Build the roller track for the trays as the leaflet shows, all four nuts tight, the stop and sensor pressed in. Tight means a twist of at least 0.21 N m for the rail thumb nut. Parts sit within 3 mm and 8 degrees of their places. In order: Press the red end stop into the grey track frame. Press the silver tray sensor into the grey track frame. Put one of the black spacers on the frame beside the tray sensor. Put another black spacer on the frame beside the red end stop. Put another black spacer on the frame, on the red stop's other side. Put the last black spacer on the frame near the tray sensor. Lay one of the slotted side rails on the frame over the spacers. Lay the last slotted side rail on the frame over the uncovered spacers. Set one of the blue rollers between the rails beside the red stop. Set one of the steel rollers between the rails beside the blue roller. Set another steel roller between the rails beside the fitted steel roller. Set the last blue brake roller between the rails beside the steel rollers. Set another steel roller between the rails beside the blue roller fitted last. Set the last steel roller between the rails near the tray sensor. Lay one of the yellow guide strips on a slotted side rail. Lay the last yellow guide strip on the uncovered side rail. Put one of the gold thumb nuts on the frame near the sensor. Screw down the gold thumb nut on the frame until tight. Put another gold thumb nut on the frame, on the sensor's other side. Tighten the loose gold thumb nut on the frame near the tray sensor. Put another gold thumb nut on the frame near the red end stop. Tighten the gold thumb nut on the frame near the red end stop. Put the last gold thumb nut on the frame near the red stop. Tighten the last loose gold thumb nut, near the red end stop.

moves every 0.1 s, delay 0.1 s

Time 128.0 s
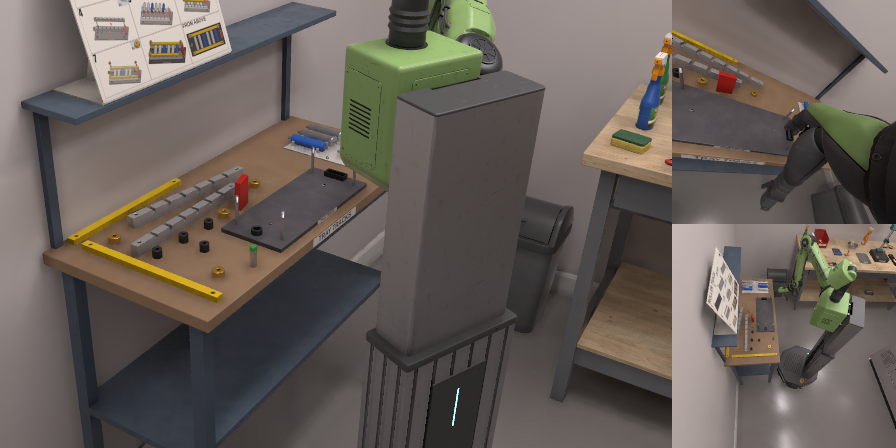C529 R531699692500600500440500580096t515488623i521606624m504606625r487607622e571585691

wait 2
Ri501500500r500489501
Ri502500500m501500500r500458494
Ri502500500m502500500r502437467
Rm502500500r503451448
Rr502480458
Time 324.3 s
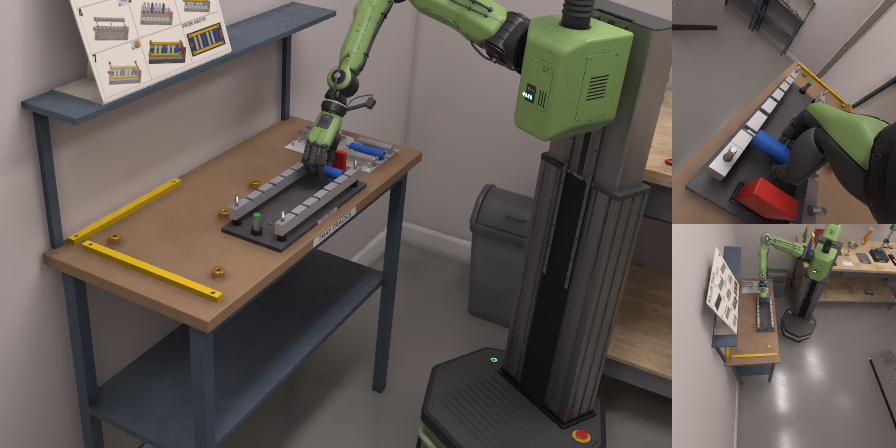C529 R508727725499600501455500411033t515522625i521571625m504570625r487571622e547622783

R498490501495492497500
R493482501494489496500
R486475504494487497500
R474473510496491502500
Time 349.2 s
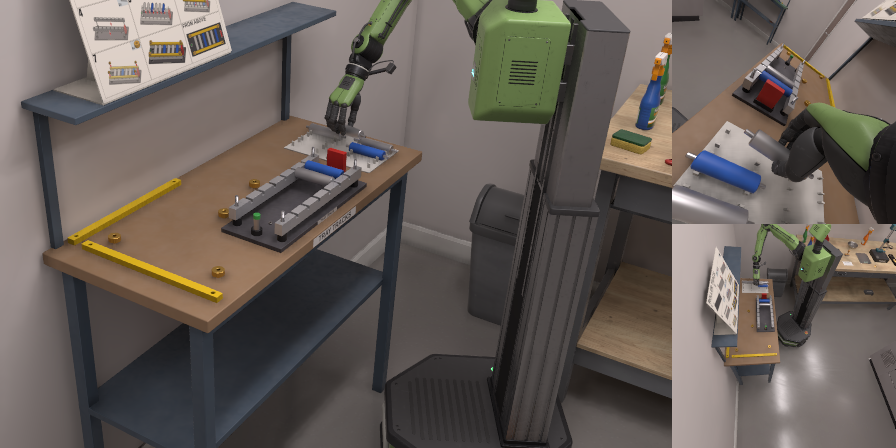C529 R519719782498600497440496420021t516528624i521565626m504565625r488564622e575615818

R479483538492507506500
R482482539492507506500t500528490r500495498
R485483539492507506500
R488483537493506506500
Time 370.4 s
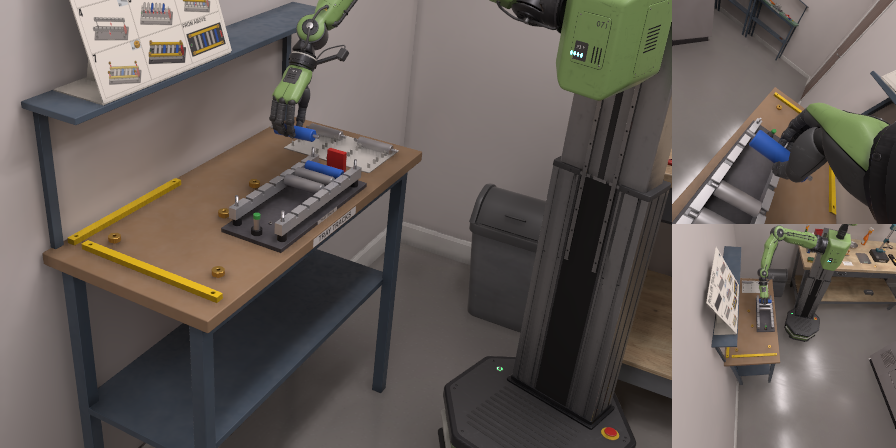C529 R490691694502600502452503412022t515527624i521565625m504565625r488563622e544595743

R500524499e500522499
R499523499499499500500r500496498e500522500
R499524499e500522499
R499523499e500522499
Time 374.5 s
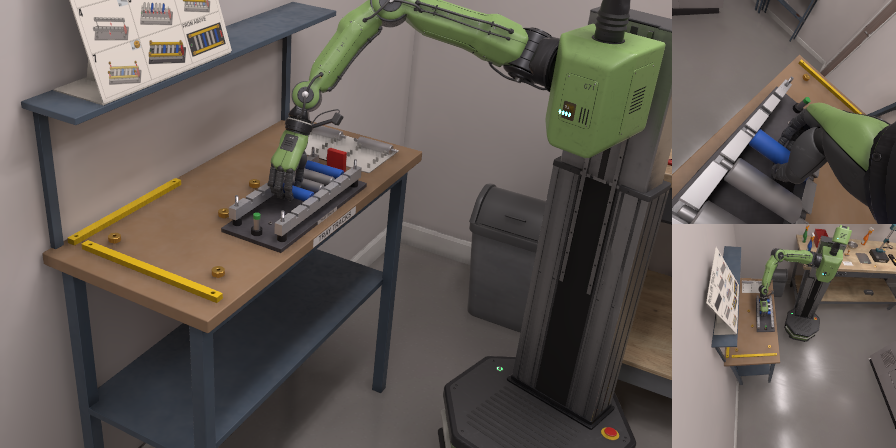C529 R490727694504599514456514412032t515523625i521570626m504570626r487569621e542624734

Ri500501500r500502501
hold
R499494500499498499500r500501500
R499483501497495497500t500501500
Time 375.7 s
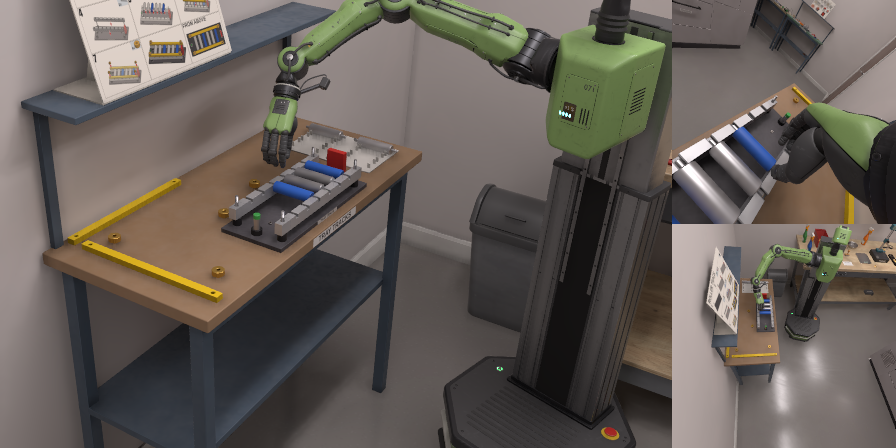C529 R483709702500600500474500403033t515523625i521571626m504571626r487571622e545625746

R501500500
R501500500
R501502500
R501504500e500503500
Re500503500
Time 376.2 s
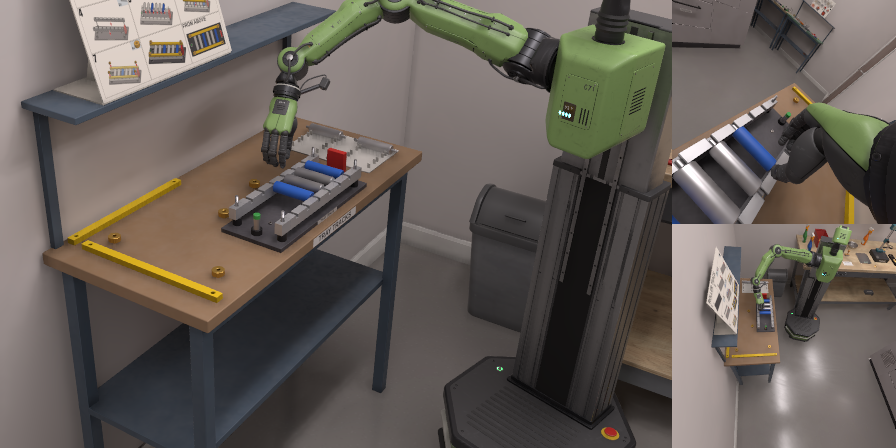C529 R484710702500600500474500403033t515523625i521571626m504571626r487571622e545625746

hold
hold
hold
R500500499 B500500496
B500500487
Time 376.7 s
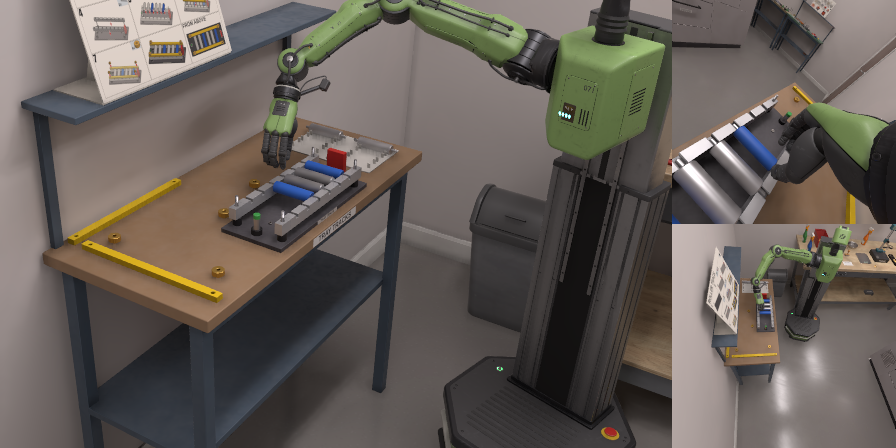C529 R484711702500600500474500404033t515523625i521571626m504571626r487571622e545625746

R500500500 B500500473
R500500502 B500500459
B500500448
R500500502 B500500438
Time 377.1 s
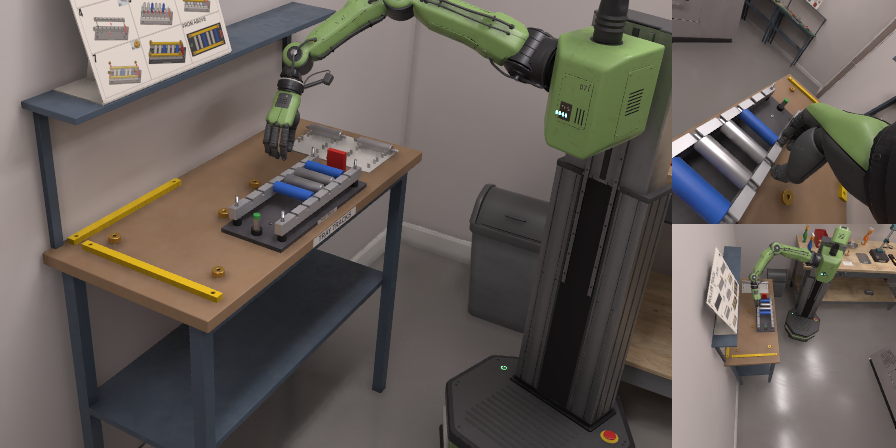C529 R485711722500600500463500407033t515523625i521571626m504571626r487571622e551625759

B500500431
R500500501 B500500426
B500500424
B500500424
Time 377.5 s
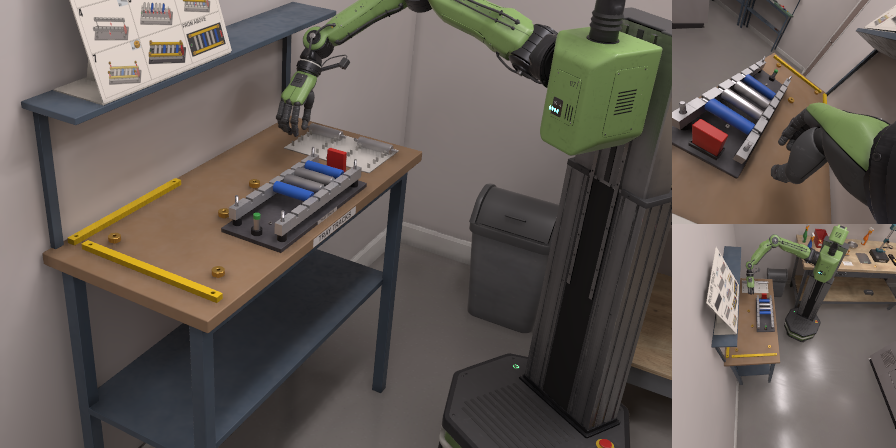C529 R494711761500600500444500417033t515523625i521571626m504571626r487571622e567625782

B500500426
B500500431
B500500438
B500500449
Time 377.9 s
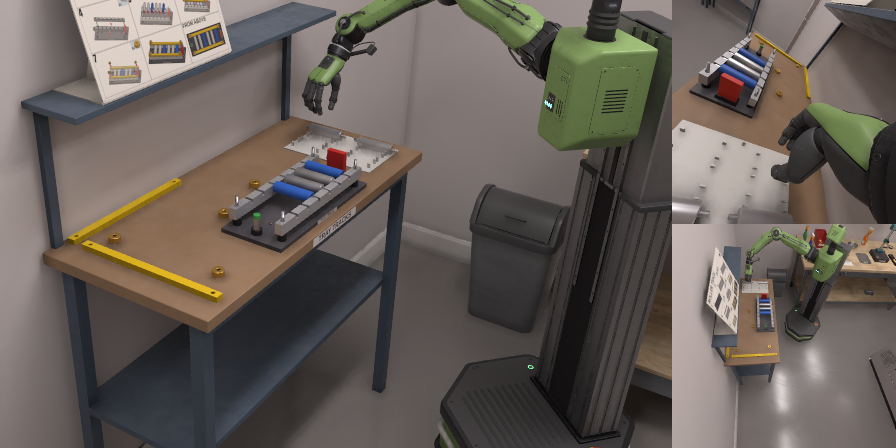C529 R511711795500600500428500430033t515523625i521571626m504571626r487571622e586625800

B500500460
R499500498 B500500472
B500500486
R499499497
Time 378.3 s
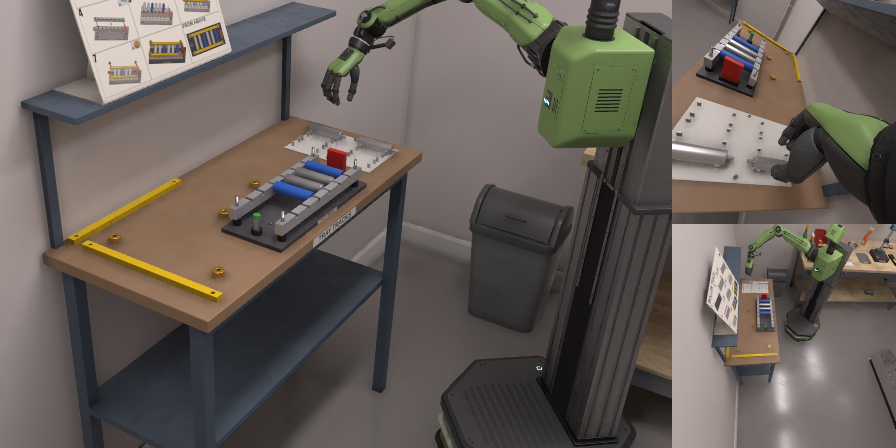C529 R520711808500600500422500437033t515523625i521571626m504571626r487571622e596625807

hold
hold
hold
hold
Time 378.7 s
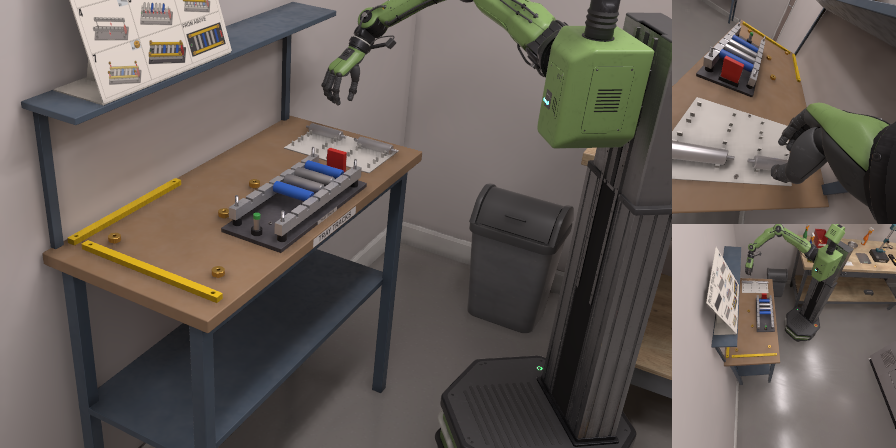C529 R520711807500600500422500437033t515523625i521571626m504571626r487571622e595625807

R508504493498496501500
R516509485496491501500
R524513480494488502500
R529515477492486502500
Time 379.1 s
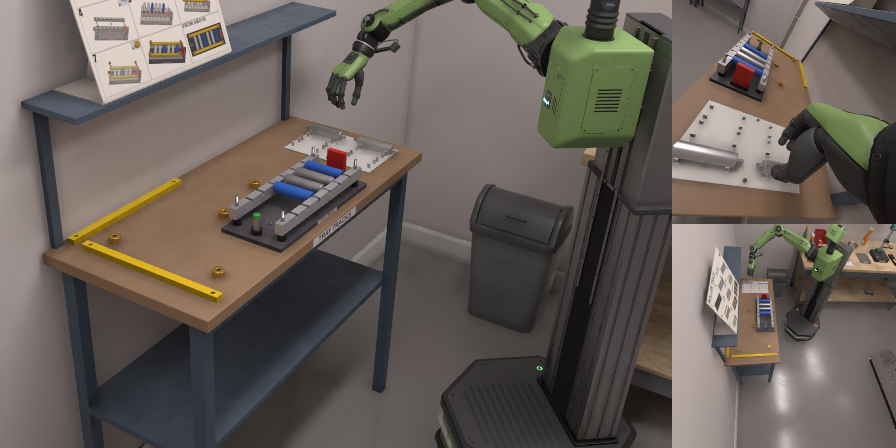C529 R525714802499600495430495429033t515523625i521571626m504571626r487571622e599627810

R532518477491485503500
R533519478491486503500
R529517483492488504500
R523514488494490504500
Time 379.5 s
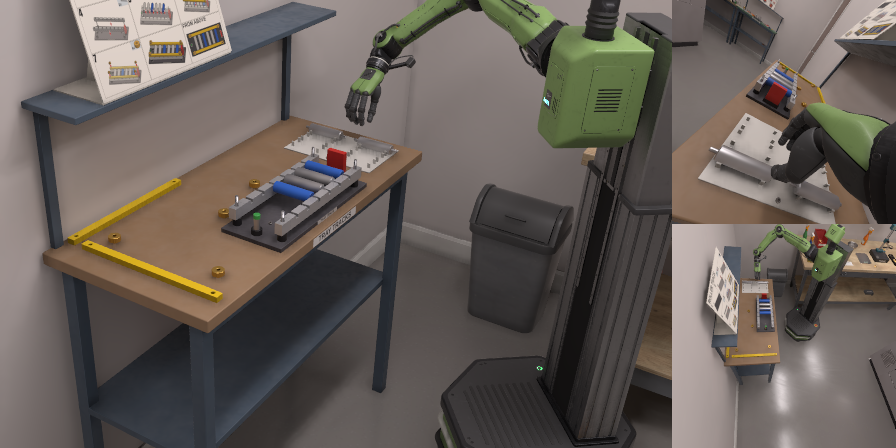C529 R538722792495598482446482418033t515523625i521571626m504571626r487571622e606634815

R516512492497494503500
R511512495500496501500
R506510497502498500500
R502507499503499499500
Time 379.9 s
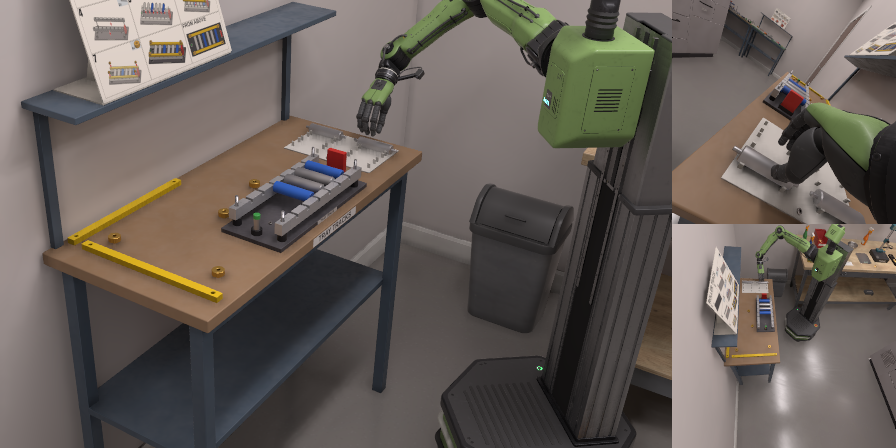C529 R543727789493598481453480414033t515523625i521571626m504571626r487571622e608637816

hold
hold
hold
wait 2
R500504499502501500500
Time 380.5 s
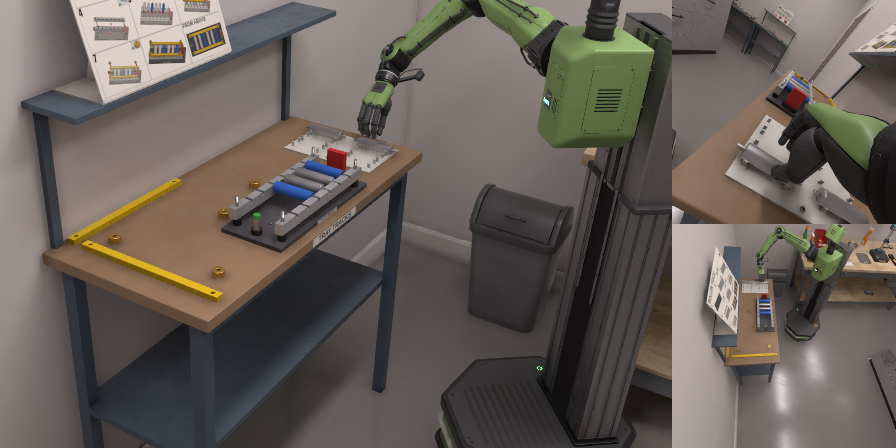C529 R543727789494598482453482414033t515523625i521571626m504571626r487571622e608637816

R501509498504501499500
R501512498506501498500
R500513498508501498500
R499512498509501498500
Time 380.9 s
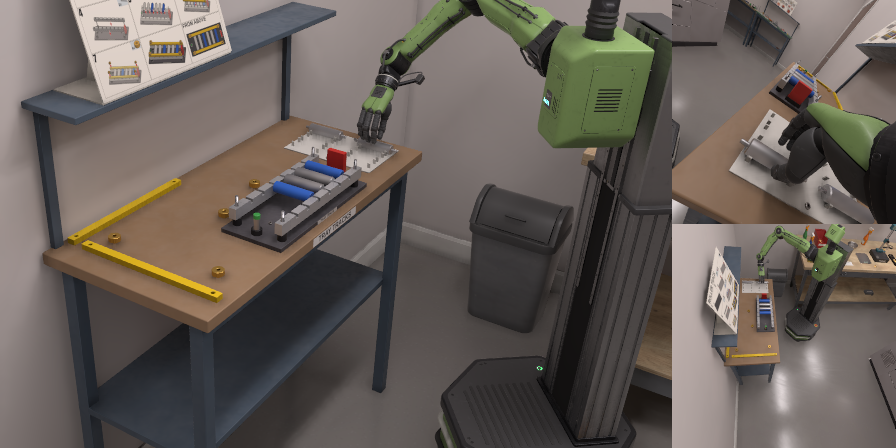C529 R543732789497600491451490414033t515523625i521571626m504571626r487571622e604635814

R499511498508501498500
R500508498506501498500
R500505499504500499500
hold
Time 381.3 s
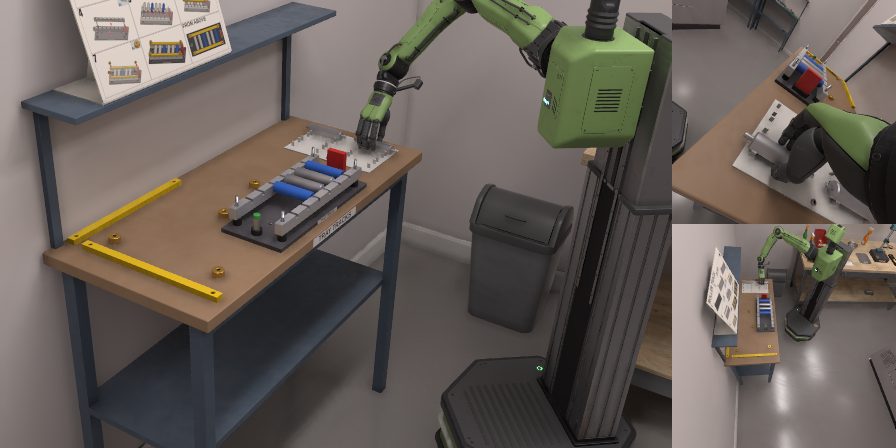C529 R543736788500600500450500413033t515523625i521571626m504571626r487571622e600633811

R500501500501500500500
hold
Rt500506500i500494500m500494500r500495500
hold
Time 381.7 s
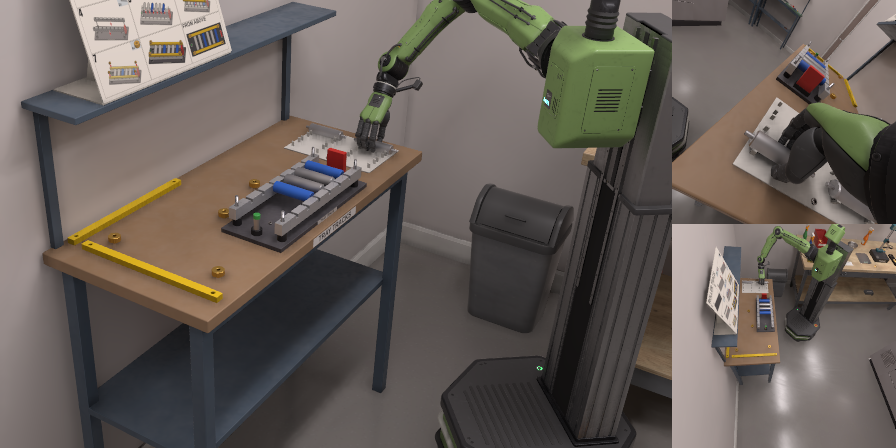C529 R543736789500600501450500413030t515524625i521570626m504570626r487570622e599633811

Rt500506500i500493500m500494500r500495500
Rt500502499i500498499m500499499r500494500
Rt501512497i499493498m500497499r500494500
Rt502523492i499488496m500494497r500497499
Rt503530489i499484495m500492497r501495498
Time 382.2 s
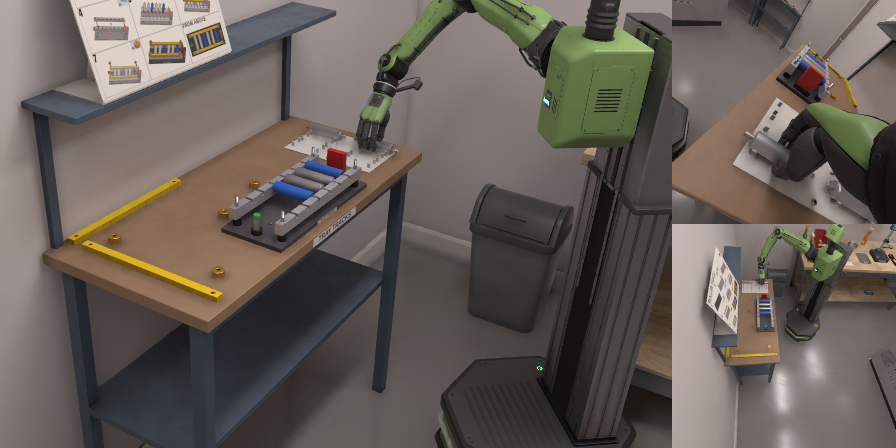C529 R543736788500600501450500413023t515527625i521565625m504566625r487565622e599633811

Rr501494498
Ri499483494m501492497r501495498
hold
hold
R500497500m500492497r500496499
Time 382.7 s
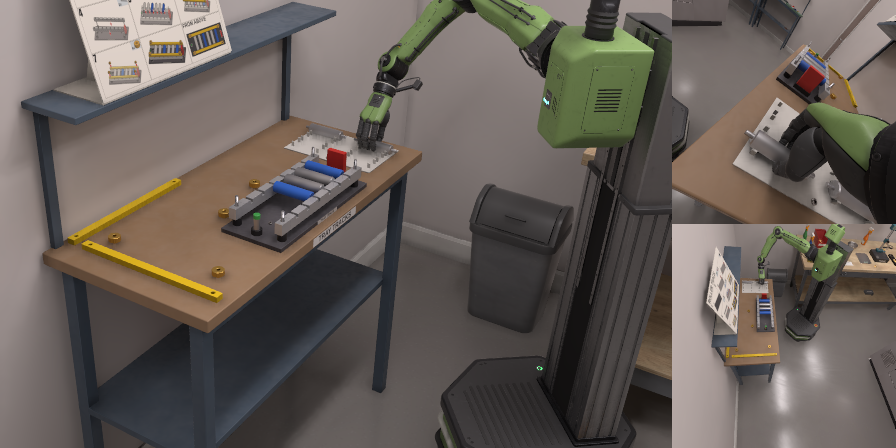C529 R543736788500600501450500413021t515529624i520565625m504566625r488565622e599633811

R500490500e500491500
R500482500e500483500
R501476499e500478500
R501473499e500477500
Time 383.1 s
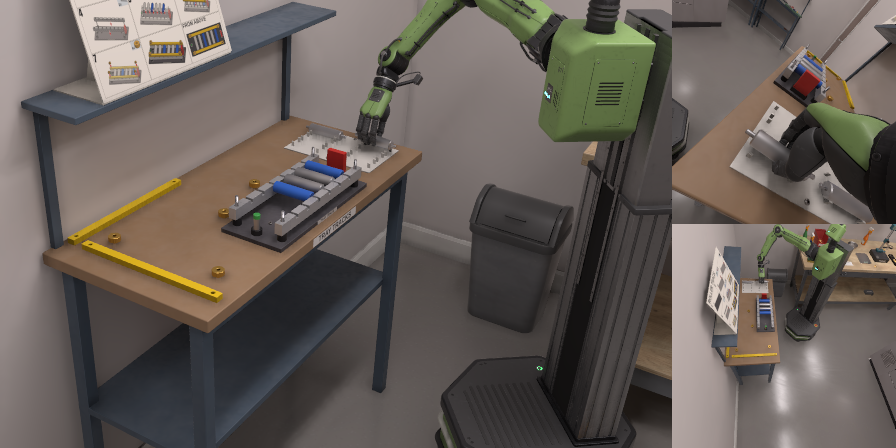C529 R543730789500600500450500413021t516529624i520565625m504565625r487565622e599627811

R501475499e500477500
R501482500e500481500
R501491500
hold
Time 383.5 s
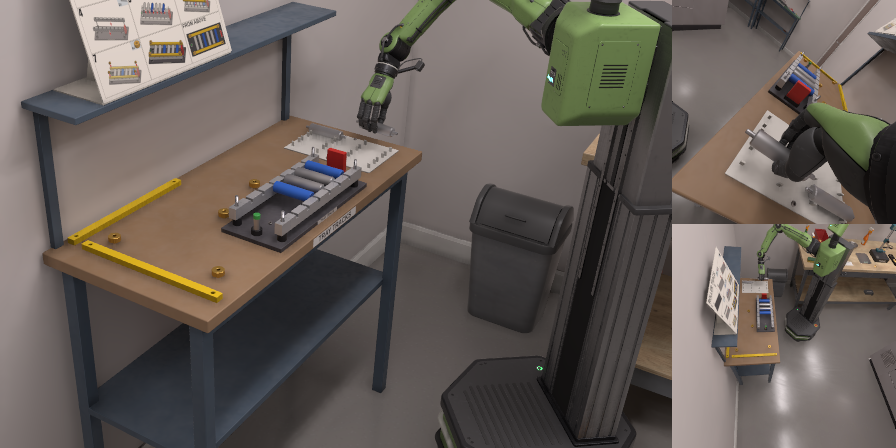C529 R543722788500600501450500413021t516529624i520565625m504565625r487565622e600619811

Rt501528489r501496499
hold
hold
R492492493500504500500
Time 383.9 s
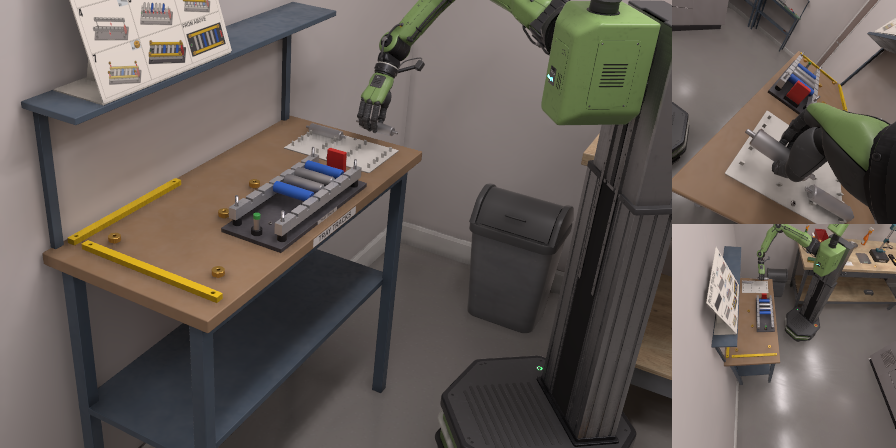C529 R543722789500600500450500413021t516529624i520565625m504565625r488564622e600619811

R484485487501509499500
R477479481501513499500
R474475477501515500500
R475473477500515500500
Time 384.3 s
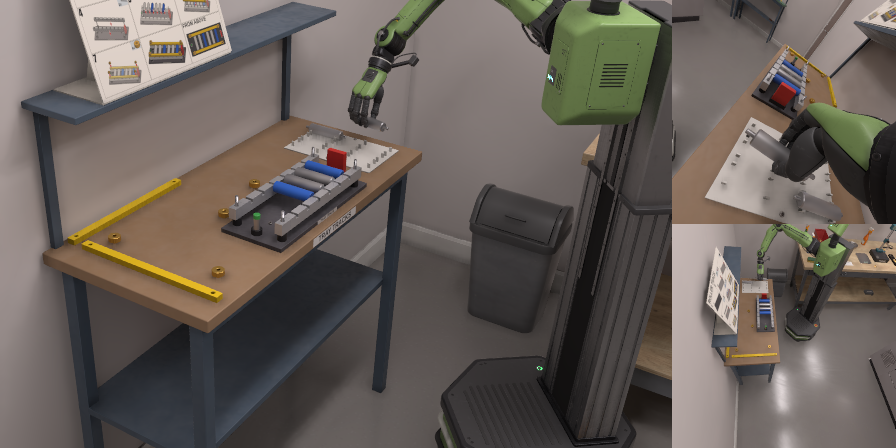C529 R534714782501600501436502423021t516529624i520565625m504565625r488564622e595613807

R478474479499515501500t500528490
R483478483499512501500
R487483487499509501500
R493490493
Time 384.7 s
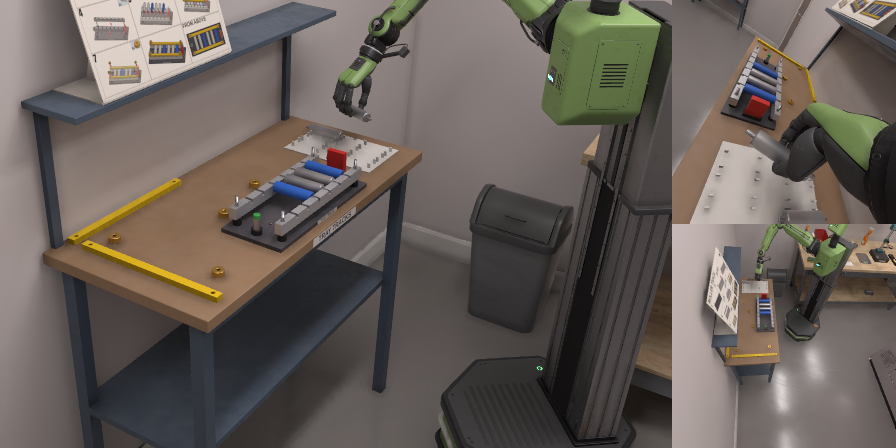C529 R526705775501600500423501436021t515529624i520565625m504565625r488565622e592605802

hold
hold
R501500500
B501500500
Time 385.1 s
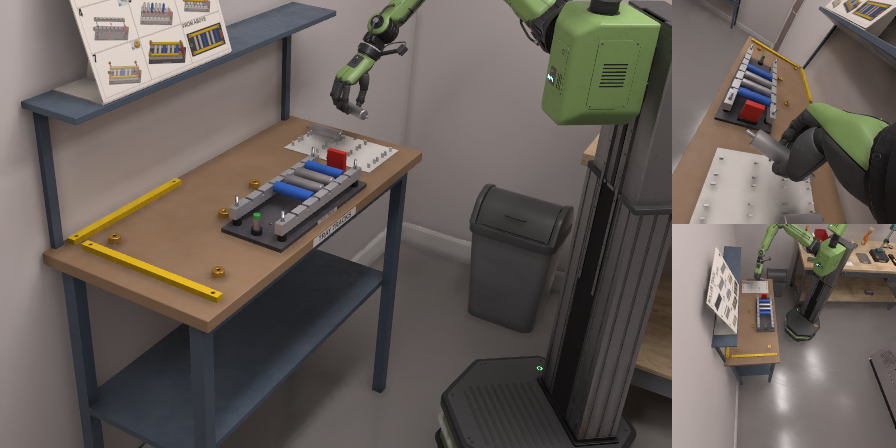C529 R525704774500600500422500437021t515529624i520565625m504565625r488565622e592605802

B509500505
B524500515
B540501525
R493502497 B550501532
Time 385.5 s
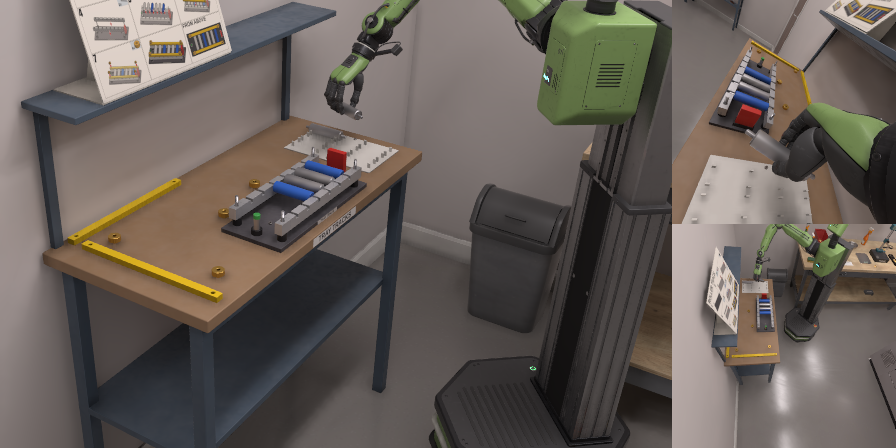C529 R514704767499600499425499434021t515529624i520565625m504565625r488565622e579605798

B552502533
B547501530
Rt499528490i501483495m500493498r500495498 B536501522
B519500511
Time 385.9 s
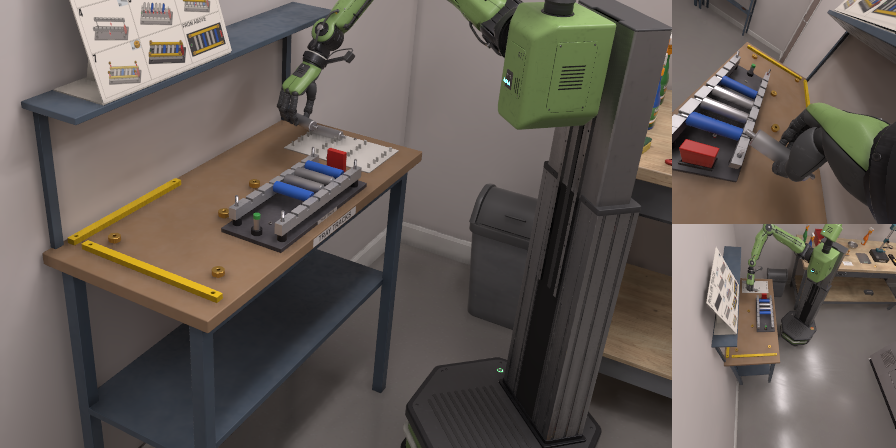C529 R487705749501600500431501428021t515529624i521565625m504565625r488565622e551605786

R504498502 B506500508
Rt500528489i499485495r500495498 B500500514
B499500530
R499499497 B499500545
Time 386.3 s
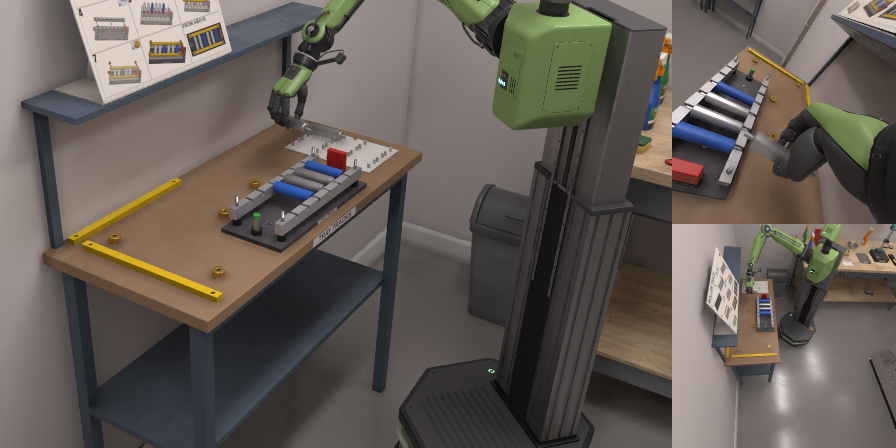C529 R485704743500600500435500424021t514528624i522565626m504565625r487565621e546605781

B500500558
B500500566
R501499499 B500500571
B500500573
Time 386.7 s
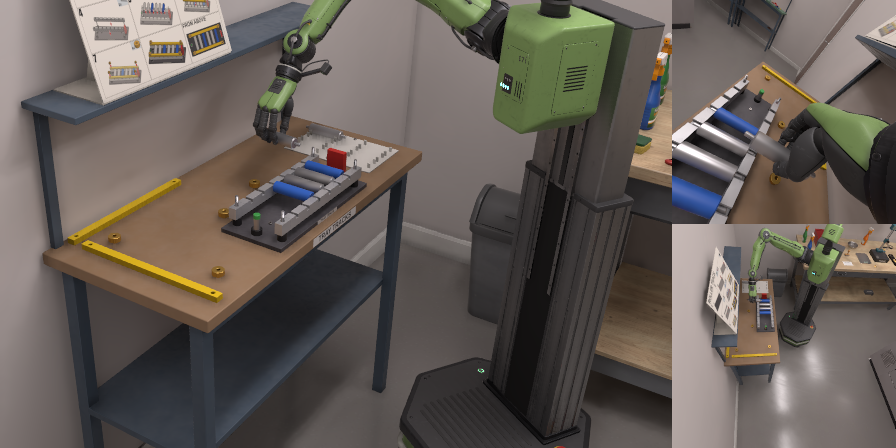C529 R478704712500600500450500413021t514528624i522565626m503565625r487565621e530605763

B500500571
B500500566
B500500557
B500500545
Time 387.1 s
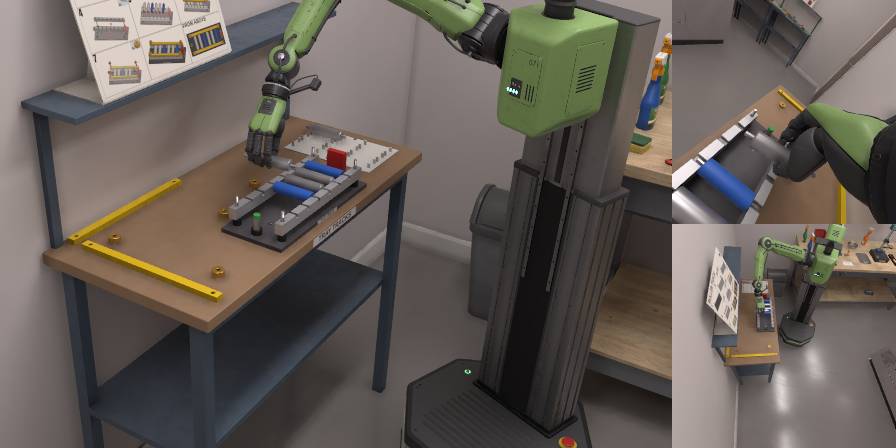C529 R477704681500600500468500405021t514528624i522565626m503565625r487565621e519605741

B500500531
B500500516
R499500502
hold
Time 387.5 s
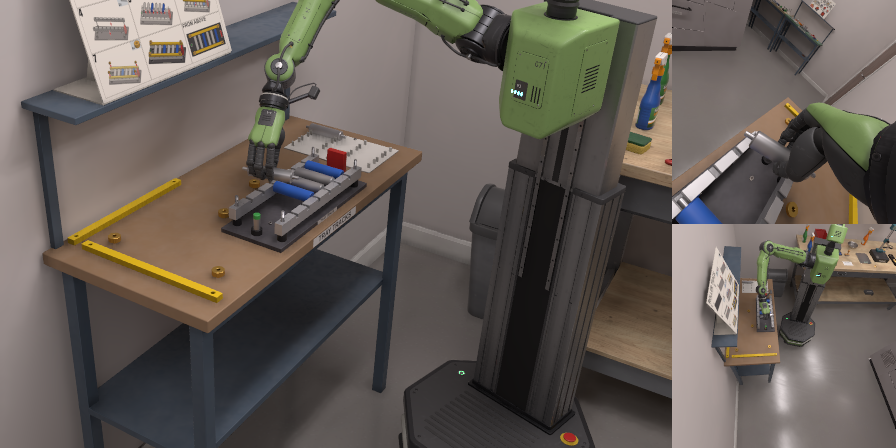C529 R478704671500600500474500403021t514528624i522565626m503565625r487565621e516605733

Rt502528490r501496499
hold
hold
R502508506498504500500
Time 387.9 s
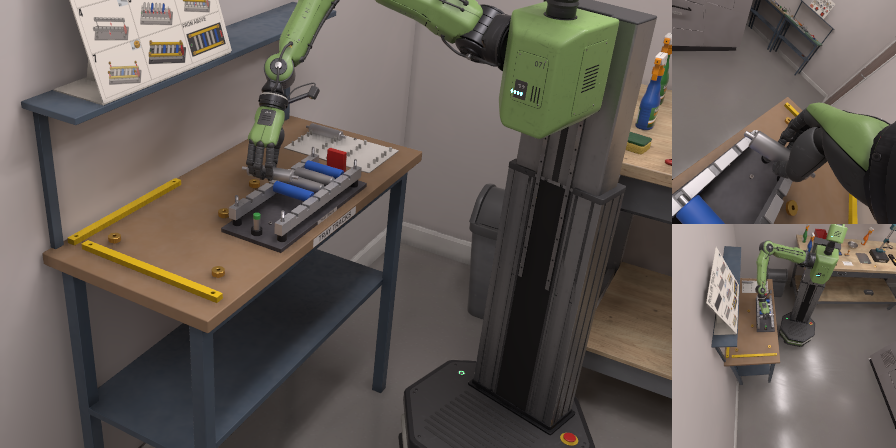C529 R478704672500600500474500404021t514528624i522565626m503565625r488565622e516605734

R505518514496508500500
R508526521495510500500
R510527523494511500500
R510524520495510500500
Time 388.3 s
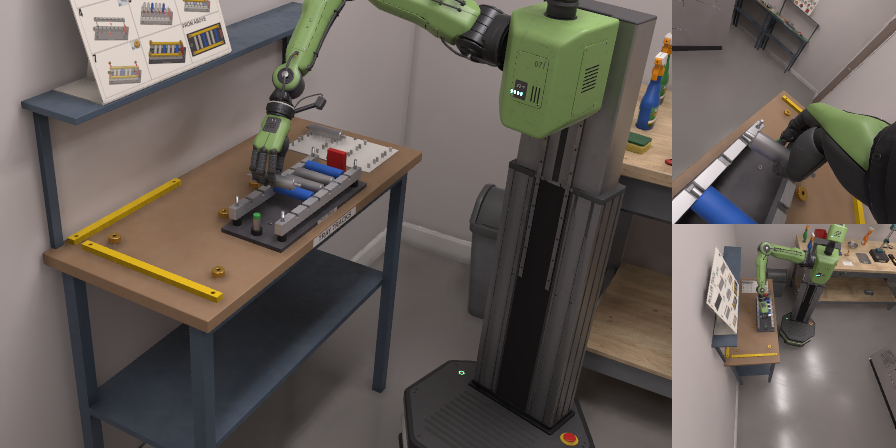C529 R481714679500600493461493408021t514528624i522565626m503565625r488565622e518615747

R509518514497508500500
R506512507501505500500
R504507503503502500500
R502504500504501500500
